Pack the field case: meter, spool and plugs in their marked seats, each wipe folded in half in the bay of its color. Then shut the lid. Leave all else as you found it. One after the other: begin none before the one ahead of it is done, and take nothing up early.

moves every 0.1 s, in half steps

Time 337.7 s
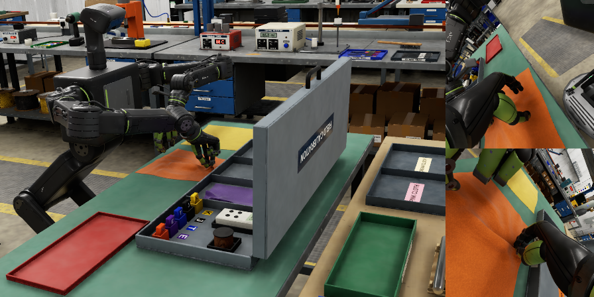C520 R480666669517598496545496589000t516549619i523556623m505552622r490540560l479540554e401605609 L445655693499600498545502589050t515486625i523421626m506421625r490460566l479461560e494608781

Rt501511496i499490497m500494498r500501497
R498496501t501512495m500494497l500501498
R498492501t502514494i498489496m500492497r500501498
R498488501t502514493i497488495m500492496r500501498
R500484500t502515493r500501499l500501499
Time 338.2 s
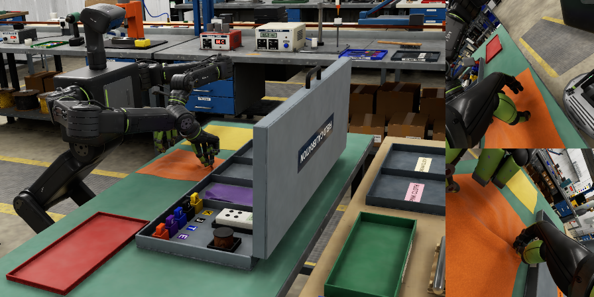C520 R480665668517598496545496589000t517550620i524555624m506551622r490541557l478541552e401605608 L445655693499600498545502589050t515486625i523421626m506421625r490460566l479461560e494608781

R498480501i497487495m499492496r500501499e502484503
R498478501t498493505i500498501m500500503r500499510l501498508
R500480503
R498484501t498495504i500496500m500498502
R498488501t499501500i499495499m500498499r500500502
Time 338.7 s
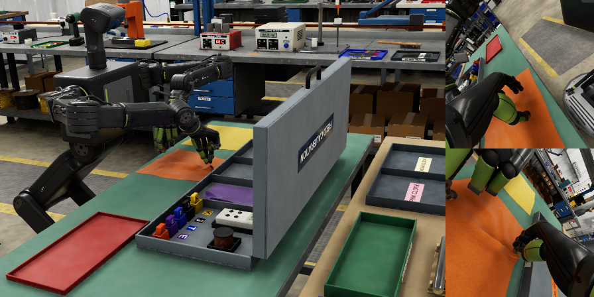C520 R480660668517598496545496589000t517545624i524555626m506550626r490540566l479539559e400602609 L445655693499600498545502589050t515486625i523421626m506421625r490460566l479461560e494608781

R498494501t500514494i498490496m499493496r500500498l500501498
Rt501518491i497488495m499491494r500500497l500500497
Rt502525487i496484493m499488493r500500497
Rm499489493l500500498
Rt501514492i497489495m500495496l500501500
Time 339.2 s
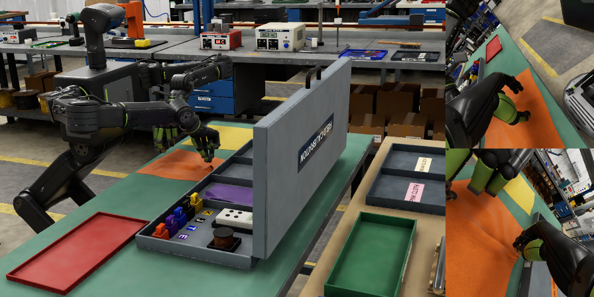C520 R480660668517598496545496589000t516550622i524555626m505545623r490540563l479539556e400602609 L445655693499600498545502589050t515486625i523421626m506421625r490460566l479461560e494608781

R498496501t500498499i499496498m501505500r500500502l500500502
R498496501502500499500t499478502i501513500m501522503l500500502
R498500501t499472503i500517500m501527504l500500502
R498516501i501515500m501523503r500500502l500500502
R498528501t499486501i500510500m500511500
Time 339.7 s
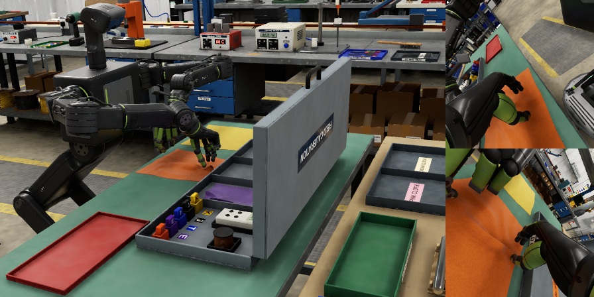C520 R480662668518598497545495589033t516524625i524571626m507572626r490540566l479539559e400603608 L445655693500600498545502589050t515486625i523421626m506421625r490460566l479461560e494608781

R500526503
R500518503i499502500
R498512501
R498508501
Rt500499500
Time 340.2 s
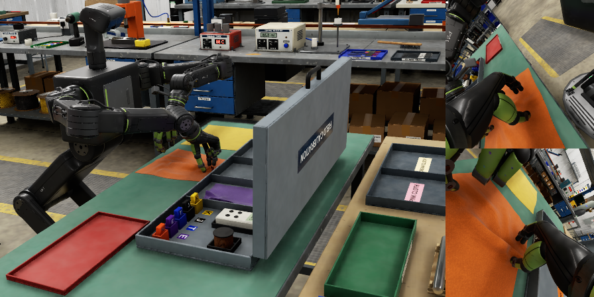C520 R480666669518598496545495589039t514520625i523574626m506574625r490540566l479539560e401604609 L445655693500600498545502589050t515486625i523421626m506421625r490460566l479461560e494608781

hold
Rt501504500i500497500m500499500
Rt501513498i500494499m500495499r500500498l500500498
Rt502521496i499490498m500491498r500500497
Rt502524494i499490497m500490497l501500497
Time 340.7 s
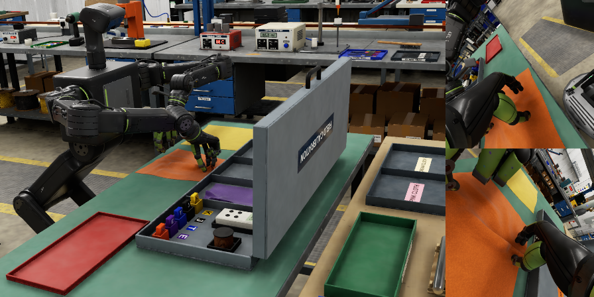C520 R480666668518598496545496589022t515530623i523566624m506568624r490540564l479539558e401604609 L445655693500600498545502589050t515486625i523421626m506421625r490460566l479461560e494608781

Rt503527491i499489497m500489496r500500497l501501497
Rt502517494i499491498m500492498r500500497
Rt501506499i500494500l500500498
Rt500499502i500497500m500499501r500500497l500500498
Rt500504499i500493499m500496500l500500498
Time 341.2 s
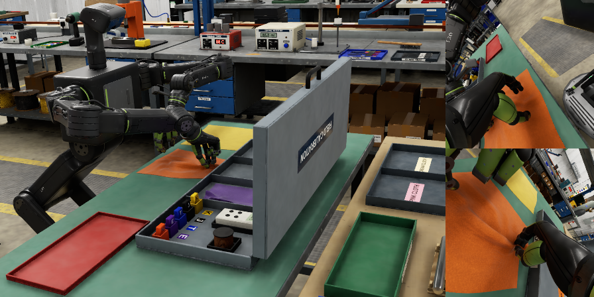C520 R480666669518598497545495589000t517546619i523561624m506561623r490540560l479540554e401605609 L445655693499600498545502589050t515486625i523421626m506421625r490460566l479461560e494608781

Rt500504499r500500497l500501498
Rt501511495i499489497m499491497r500501498l500501498
Rt501513494i499488496
Rt501515494m499490496r499501498l500501498
Rt501515493i498487496
Rr499501499
Rt501516492m500489495r500502499
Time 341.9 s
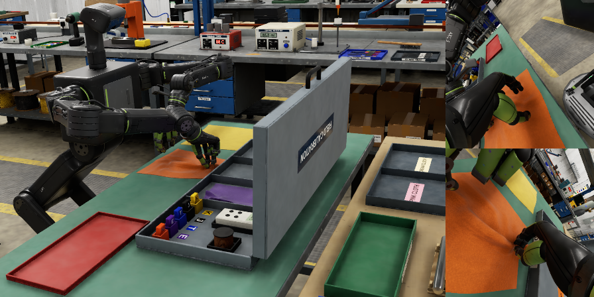C520 R480666669518598497545495589000t517546620i523560625m506559624r490542556l478542551e401605609 L445655693500600498545502589050t515486625i523421626m506421625r490460566l479461560e494608781

R497502500i498486495
R497498500
R497492500t501517492
R496484501m499489495
R497476502t500511496i499489496m499492497
R498472501t499503500i500493498m500496499
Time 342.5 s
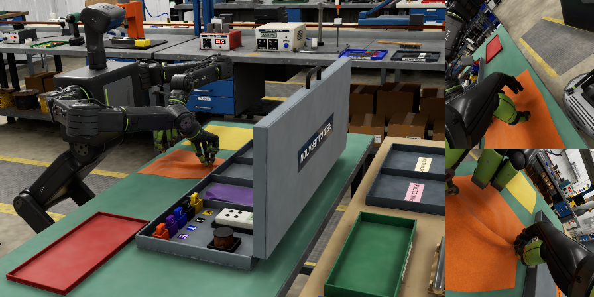C520 R480664669518598497545495589000t517545620i523559625m506558624r490543556l478542551e400603608 L445655693499600498545502589050t515486625i523421626m506421625r490460566l479461560e494608781

R498472501
R500474500i499493498m500495498
R500482500t499505498
R498490501
Rm500495498
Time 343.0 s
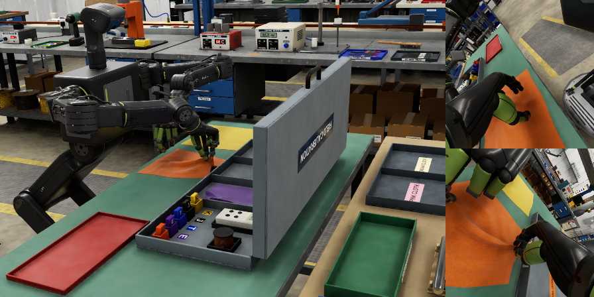C520 R480658669518598497545495589000t517544622i524558625m506558625r490543556l478542551e400601608 L445655693499600498545502589050t515486625i523421626m506421625r490460566l479461560e494608781

R500498503
hold
L497506500t500504500i500496500m500496500
L496518498
L498532497498500501500t500508500i500491500m500492500
L498542497
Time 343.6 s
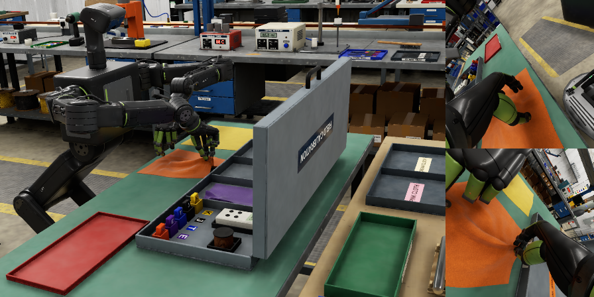C520 R480658669518598497545495589000t517544622i524558625m506558625r490543556l478542551e400601609 L445659693499600498545502589059t515490625i523416626m506416625r490460566l479461560e494610781

L498540497
L499526498
L500514500m500499500
L498508501i500498500m500501500
L498506501t500495500i500501500m500503500r500500499l500500499
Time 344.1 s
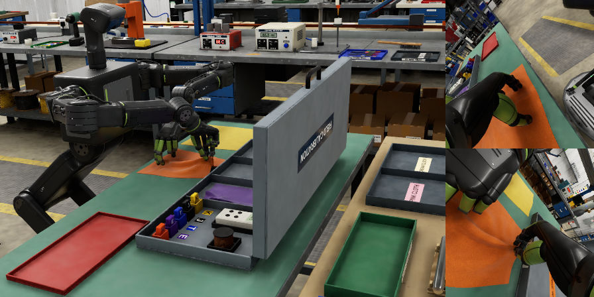C520 R480658669518598497545495589000t517544622i524558625m506558625r490543556l478542551e400601609 L445666692499600497545503589068t515495625i523411626m506412625r490460566l479461560e494614780

L500506503498500501500t500491500i500503500m500505500r500500497l501500497
L500506503t501487500i500505500m500506500
Lt501477498i500510500m500510499r500500497l501500497
Lt502468495i499514499m499513497r500500497l500500498
Lt502467494i499514498m499513497l500500498
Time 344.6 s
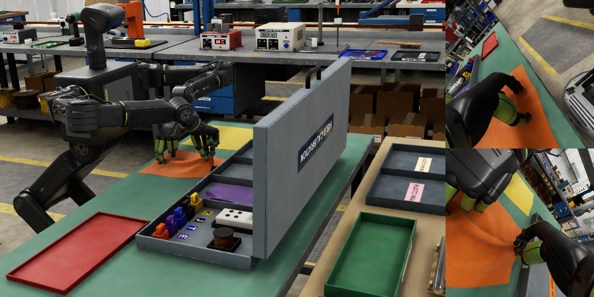C520 R480658669518598496545495589000t517544622i524558625m506558625r490543556l478542551e400601609 L445666693499600498545502589048t515485624i523422626m506424624r490460562l479461556e494614780

Lt503468492i499514497m500513497r500500497l500500498
R497498500 Lt501485496i500512498m500511499l500499498
Lt500499501i500509499m500506500r500499497l500499498
Lt499507504i500504501m500502502r500499497l500499498
Lt499508504l500499498
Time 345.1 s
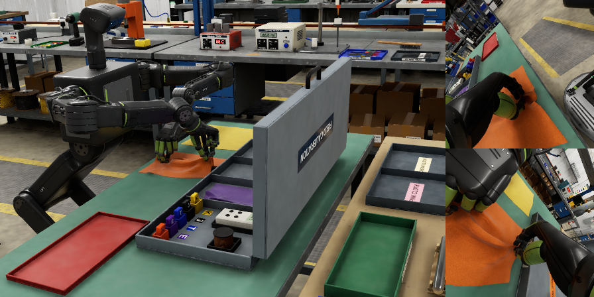C520 R480658669518598497545495589000t517544622i524558625m506558625r490543556l478542551e400601608 L445666692498600497545504589008t517459620i523433624m506438622r490459558l479460553e494615780

Lt499506502i500502500r500500499l500500499
Lt499507502i501500500m500497501r500500503l500500502
Lt499510502i501498500m500494501r500501504l501502506
Lt499510502m500494501r500501508l500501505
Lt499512502i501498501m500496501
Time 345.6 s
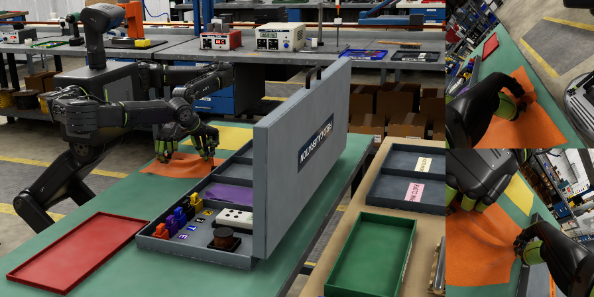C520 R480658669518598497545495589000t517544622i524558625m506558625r490543556l478542551e400601609 L445666692498600496545504589018t516466622i523433625m506433624r491460562l479461557e494615780

Lt499513503i500498501r499499503l500500502
Lt499504502i500503501m500503501r500499502l500500503
Lt500500501i500501500m500501500r500500501l500500502
Lt501489497i499507498m500507498r500500498l500500499
Lt502480494i499512497m500510496l501500497
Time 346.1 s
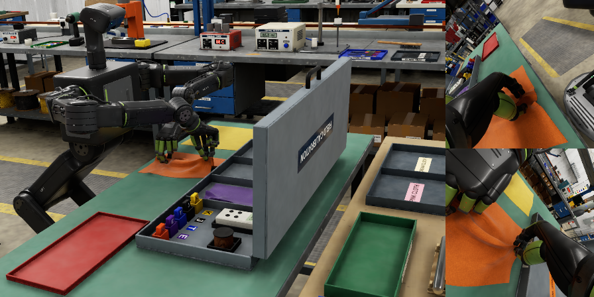C520 R480658669518598497545495589000t517544622i524558625m506558625r490543556l478542551e400601609 L445666692498600497545504589018t515467623i523435625m506435625r490460566l478461559e494615780

Lt503476491i498513496m500512495r500500497
Lt502481492i499511496m500509496r500500497l501499497
Lt502486494i499511497m499509497r500500497
Lr500500497l500500498
Lt502485493r500500497l500500498
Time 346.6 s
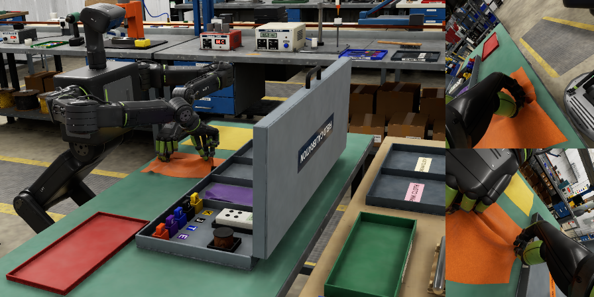C520 R480658669518598497545495589000t517544622i524558625m506558625r490543556l478542551e400601609 L445666692498600496545504589000t516455620i524440624m505443622r490460561l479460555e494615780

Lt502484493i498512496m500509497l500500498
Lt502483492i498513496r500499497l500499498
L498500504l500499498
L498498504t502482491i498514495m500509496
L498494504r499499499l500499499
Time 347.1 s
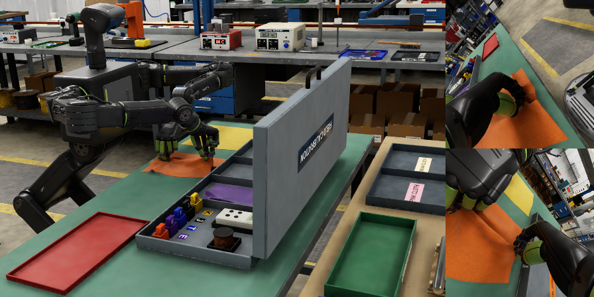C520 R480658669518598497545495589000t517544622i524558625m506558625r490543556l478542551e400601609 L445666692498600497545504589000t516455621i524441625m506444623r490459557l478459552e494615780

L498486504m500509496
L498480504r500499499
L498476501t502481491r500499499
L498478501
L498480501m499510495r500499499
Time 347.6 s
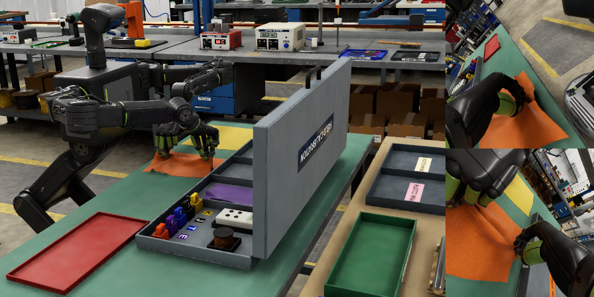C520 R480658669518598497545495589000t517544622i524558625m506558625r490543556l478542551e400601609 L445661692498600497545503589000t516455621i525441625m506444623r490458556l478458551e494612781

L498484501i497514495
hold
hold
L498498501
Lt502481491
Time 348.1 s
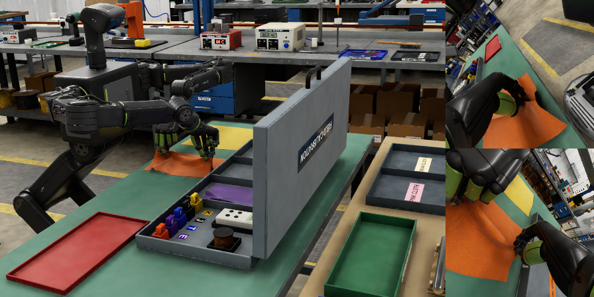C520 R480658669518598497545495589000t517544622i524558625m506558625r490543556l478542551e400601609 L445660692498600497545504589000t516454621i525442625m505445623r490457556l478458551e494611781

hold
hold
Lm501510496
hold
R500490503 L498490501t502481490m500510495
R501478504 L498478501t502480490i496514494
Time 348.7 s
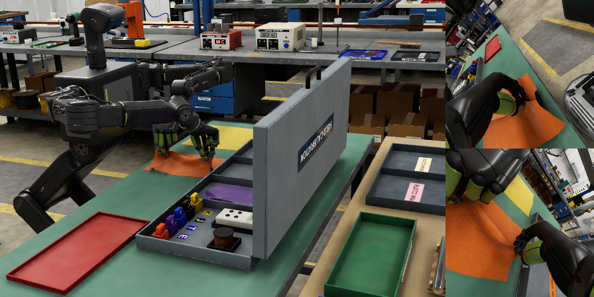C520 R480658669518598497545495589000t517543622i524558625m506558625r490543556l478542551e400601609 L445659692498600497545504589000t517454621i525442625m506445624r490457556l478458551e494611781

R504464505 L501464502
R505454506 L501452502m500510495
R506446508 L503444500e497464500
R508444507 L504442499
R512446506 L507444499
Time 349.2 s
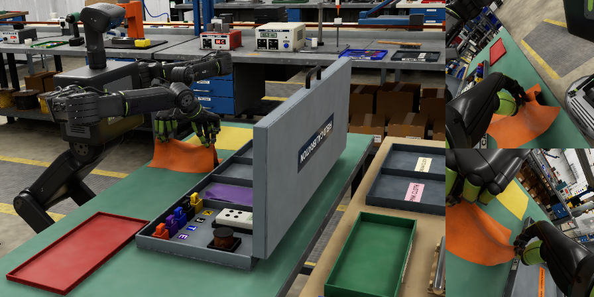C520 R481648670518598496545495589000t517543622i524558625m506558625r490543556l478542551e401596610 L446648692499600497545504589000t516454621i524442625m506445624r490457556l478458551e494604781

R515448506 L510448500
R519450508 L517450502
R522450508 L520450502
R525452509 L524450501
R526452507 L525450503
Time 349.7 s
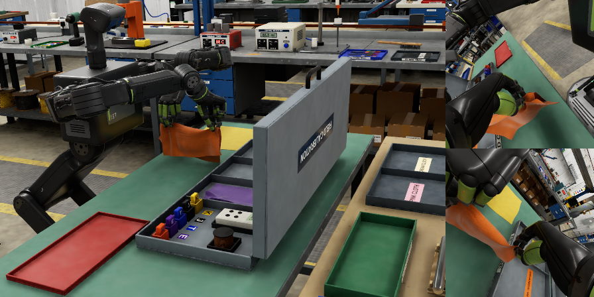C520 R487633672518598497545495589000t517543622i524558625m506558625r490543556l478542551e406591614 L451633692498600497545504589000t516454621i524442625m506445624r490457556l478458551e493599782

R522458505 L522458503
R515468503 L516466500
R508480504 L508480501
hold
hold
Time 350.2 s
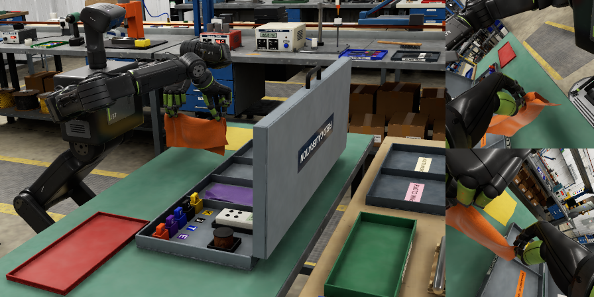C520 R491626673517598496545495589000t517543622i524558625m506558625r490543556l478542551e409588617 L455626692498600497545504589000t516454621i524442625m506445624r490457556l478458551e493597783

hold
hold
hold
hold
hold
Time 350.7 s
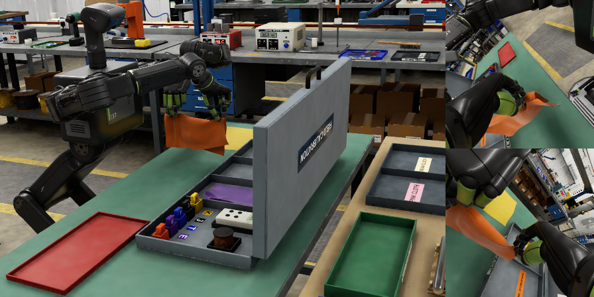C520 R491626673518598496545495589000t517543622i524558625m506558625r490543556l478542551e409588617 L455626692498600497545504589000t516454621i524442625m506445624r490457556l478458551e493597783

hold
hold
hold
hold
hold
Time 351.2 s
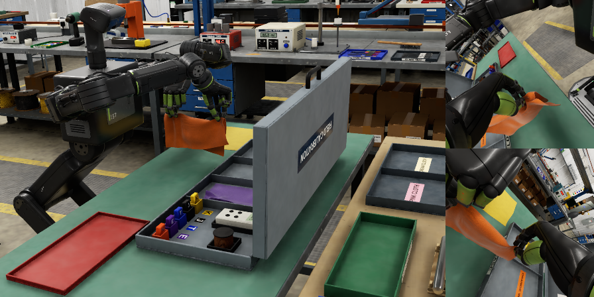C520 R491626672518598497545495589000t517543622i524558625m506558625r490543556l478542551e409588617 L455626692498600497545504589000t516454621i524442625m506445624r490457556l478458551e493597783

hold
hold
hold
hold
hold
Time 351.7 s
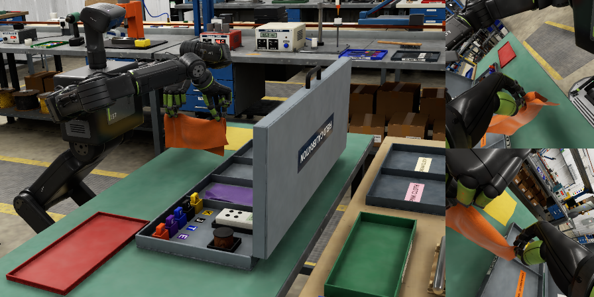C520 R491626672518598497545495589000t517543622i524558625m506558625r490543556l478542551e409588617 L455626692498600497545504589000t516454621i524442625m506445624r490457556l478458551e493597783

hold
B502500500
B512500500
B526500500
B538500500
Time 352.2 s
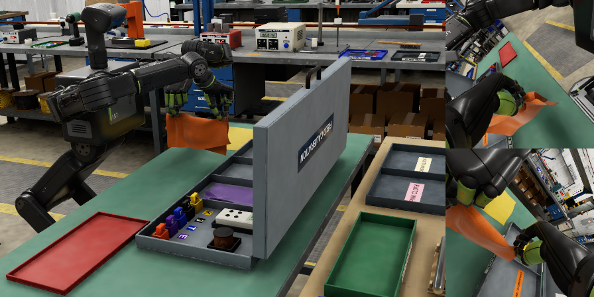C520 R493626672518598496545495589000t517543622i524558625m506558625r490543556l478542551e413588615 L456626691499600497545504589000t516454621i524442625m506445624r490457556l478458551e497597781

R511506494501500502500 B543500500
B542500500
B534500500
B521500500
hold
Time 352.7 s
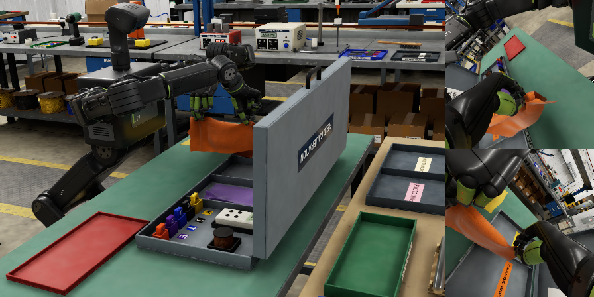C520 R514627661517599497545495589000t517543622i524558625m506558625r490543556l478542551e430588606 L477627681498600497545504589000t516454621i524442625m506445624r490457556l478458551e514597772

hold
hold
hold
hold
hold
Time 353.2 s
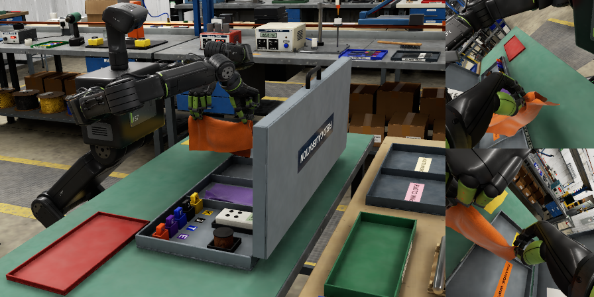C520 R513627662518598497545495589000t517543622i524558625m506558625r490543556l478542551e430588606 L476626681498600497545504589000t516454621i524442625m506445624r490457556l478458551e514597772

hold
hold
hold
hold
hold
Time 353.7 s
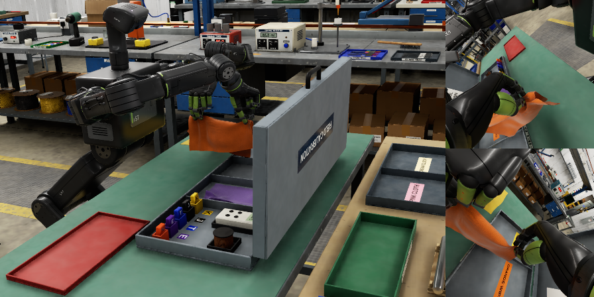C520 R513626662518598497545495589000t517543622i524558625m506558625r490543556l478542551e430588606 L476626681498600497545504589000t516454621i524442625m506445624r490457556l478458551e514597772

hold
hold
hold
R514498499500500497500 L514498499502500499500
R535500495503500495500 L536500494503500498500
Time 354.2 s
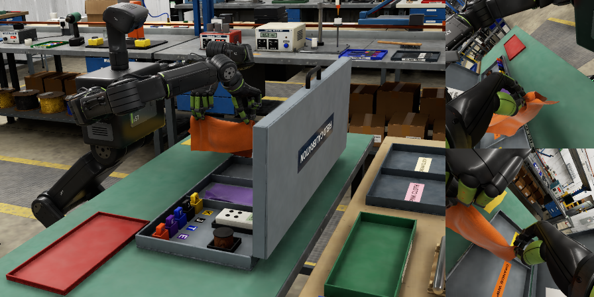C520 R515626661519598497545494589000t517543622i524558625m506558625r490543556l478542551e431589607 L478626681499600498545503589000t516454621i524442625m506445624r490457556l478458551e514597772

R559502494504500492500 L557500491505500496500
R573502493505502491500 L571500490503500495500
R579500491506502488500t500507498i499493498 L578500489505500493500
R578500489507502487500t500510496i498492497m500494497 L580498488505500493500e500498484
R578500489507502487500t501513495i498491497m499492497 L580500488505500493500e499496483
